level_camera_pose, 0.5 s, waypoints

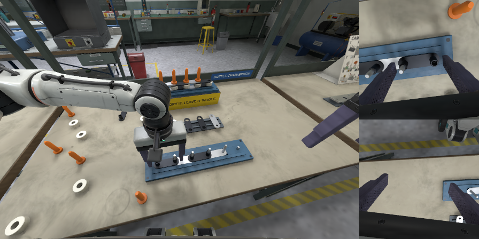R 390 250 164, 0 100 0, -100 0 0, 128. L -49 401 188, 0 100 0, -98 0 -20, 98. Base. Camera 448, 0 72 69, 100 0 0
R597562291500600500400500500128 L488600297500600500402500480098 B500500500

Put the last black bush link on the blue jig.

L485586299501600500403501475094
